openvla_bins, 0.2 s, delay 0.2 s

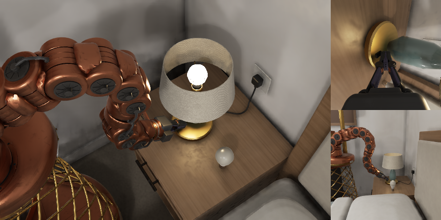R 57 49 1244, 69 -10 72, 44 -73 -52, 0. Camera 1129, -5 -53 -85

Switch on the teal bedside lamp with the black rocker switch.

127 128 128 128 128 128 0
